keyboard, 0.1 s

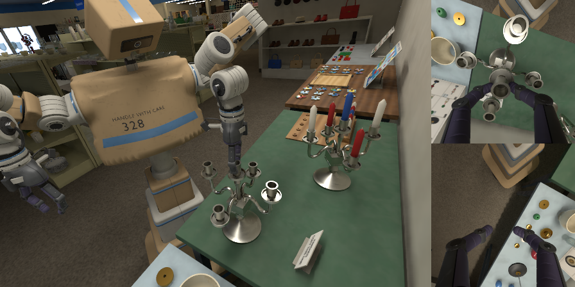R -474 376 369, 1 100 0, 98 -1 -20, 36, tips 0 -27 146, 0 26 146. L 14 372 473, 0 100 0, 25 0 97, 23, tips 0 16 145, 0 -23 146. Base. Camera 637, -6 53 85, 99 12 0

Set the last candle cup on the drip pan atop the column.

L> f1 e7 x15 thumb 0 1 1 index 0 -2 1
